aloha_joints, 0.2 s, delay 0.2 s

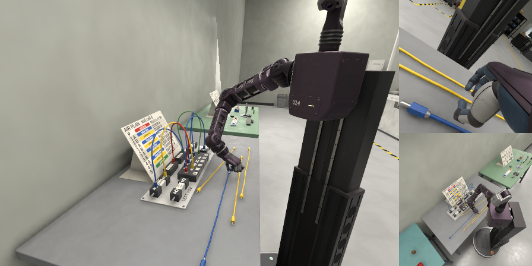R joints 32 63 -83 96 -79 66 67, 208 -254 38, -16 -2 -99, -68 73 9, 9, tips 14 24 91, 14 55 91, 5 36 63, -9 34 56, -18 33 49. Torso joints 863. Base. Camera 749 491 541, -39 -86 -31, -91 41 2
[0.559, 1.103, -1.454, 1.668, -1.371, 1.148, 1.165, 0.12, 0.014, 0.024, 0.091, 0.014, 0.055, 0.091, 0.005, 0.036, 0.063, -0.009, 0.034, 0.056, -0.018, 0.033, 0.049, 0.863, 0.000, 0.000, 0.000]

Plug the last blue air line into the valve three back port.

[0.653, 1.109, -1.541, 1.642, -1.480, 1.228, 1.157, 0.12, 0.014, 0.024, 0.091, 0.014, 0.056, 0.091, 0.005, 0.036, 0.062, -0.009, 0.034, 0.055, -0.018, 0.033, 0.050, 0.863, 0.000, 0.000, 0.000]
